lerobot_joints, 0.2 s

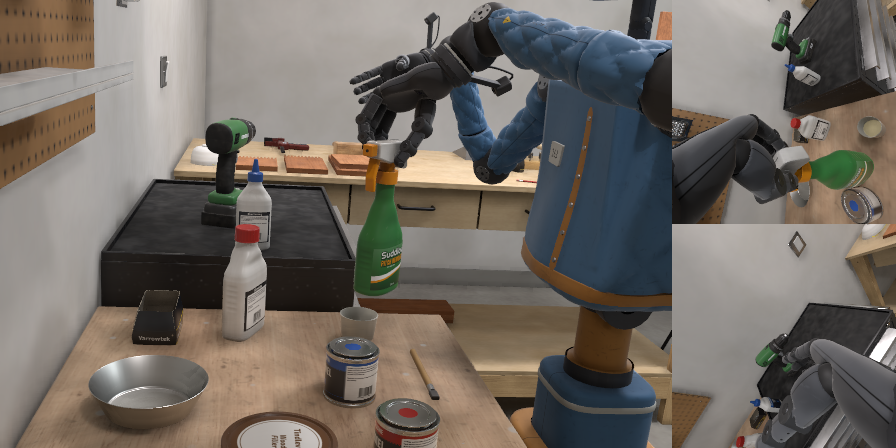R joints 12 41 39 136 72 -90 105, 420 -366 410, 56 81 -18, 70 -58 -43, 96, tips 17 -13 122, 29 106 124, 6 107 125, -18 107 121. L joints 97 57 -80 124 63 -75 18, 495 223 328, 31 33 -89, -72 69 0, 18, tips 17 -27 124, 25 -62 124, 6 -61 125, -14 -61 120. Torso joints 468. Camera 688 1230 479, -12 -96 -25, -99 11 7
{"right_j1.pos": 12.1, "right_j2.pos": 41.2, "right_j3.pos": 39.4, "right_j4.pos": 135.7, "right_j5.pos": 71.6, "right_j6.pos": -89.5, "right_j7.pos": 104.7, "right_grip.pos": 100, "right_thumb_x.pos": 16.8, "right_thumb_y.pos": -12.7, "right_thumb_z.pos": 121.9, "right_index_x.pos": 29.1, "right_index_y.pos": 105.9, "right_index_z.pos": 123.5, "right_middle_x.pos": 5.6, "right_middle_y.pos": 107.0, "right_middle_z.pos": 124.6, "right_ring_x.pos": -18.0, "right_ring_y.pos": 106.8, "right_ring_z.pos": 121.1, "left_j1.pos": 97.1, "left_j2.pos": 56.8, "left_j3.pos": -80.4, "left_j4.pos": 124.4, "left_j5.pos": 63.2, "left_j6.pos": -74.6, "left_j7.pos": 17.7, "left_grip.pos": 19, "left_thumb_x.pos": 17.4, "left_thumb_y.pos": -27.3, "left_thumb_z.pos": 123.5, "left_index_x.pos": 24.9, "left_index_y.pos": -62.0, "left_index_z.pos": 124.3, "left_middle_x.pos": 5.6, "left_middle_y.pos": -61.2, "left_middle_z.pos": 125.0, "left_ring_x.pos": -13.8, "left_ring_y.pos": -60.8, "left_ring_z.pos": 120.3, "t1.pos": 467.5}

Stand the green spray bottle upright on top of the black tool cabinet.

{"right_j1.pos": 12.0, "right_j2.pos": 41.1, "right_j3.pos": 39.5, "right_j4.pos": 135.7, "right_j5.pos": 71.6, "right_j6.pos": -89.5, "right_j7.pos": 104.6, "right_grip.pos": 100, "right_thumb_x.pos": 16.8, "right_thumb_y.pos": -12.7, "right_thumb_z.pos": 121.9, "right_index_x.pos": 29.1, "right_index_y.pos": 105.9, "right_index_z.pos": 123.5, "right_middle_x.pos": 5.6, "right_middle_y.pos": 107.0, "right_middle_z.pos": 124.6, "right_ring_x.pos": -18.0, "right_ring_y.pos": 106.8, "right_ring_z.pos": 121.1, "left_j1.pos": 96.8, "left_j2.pos": 49.4, "left_j3.pos": -80.8, "left_j4.pos": 120.1, "left_j5.pos": 64.0, "left_j6.pos": -71.3, "left_j7.pos": 13.9, "left_grip.pos": 3, "left_thumb_x.pos": 20.8, "left_thumb_y.pos": -59.4, "left_thumb_z.pos": 111.2, "left_index_x.pos": 23.9, "left_index_y.pos": -44.2, "left_index_z.pos": 117.3, "left_middle_x.pos": 5.6, "left_middle_y.pos": -50.0, "left_middle_z.pos": 120.5, "left_ring_x.pos": -13.9, "left_ring_y.pos": -57.4, "left_ring_z.pos": 119.2, "t1.pos": 468.3}
